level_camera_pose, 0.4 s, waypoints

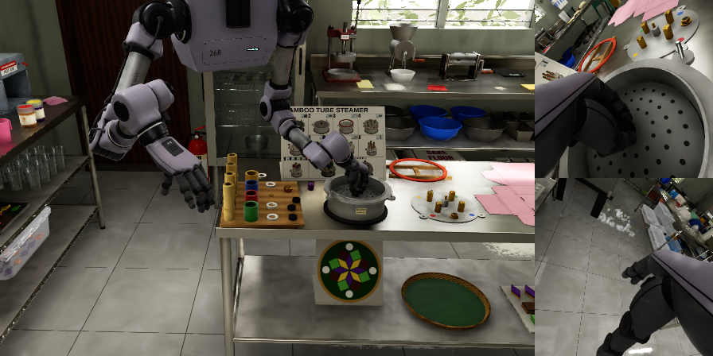R -176 473 910, 0 100 0, 89 0 -45, 96, tips 15 -12 123, 26 105 124, 5 106 125, -16 106 122, -40 102 103. L 314 730 1448, 2 100 0, -78 2 -62, 14, tips 15 -32 124, 22 -62 126, 5 -60 124, -12 -43 56, -28 -40 51. Base. Camera 806, 0 43 90, 100 0 0
R456618477500600500589500455096t500500500i500500500m500500500r500500500l500500500 L578683612502600500422502438014t500500500i500500500m500500500r500500500l500500500 B500500500

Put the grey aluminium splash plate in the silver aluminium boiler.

L578683612502600500422502438016t500501500i500499500m500499500r500501500
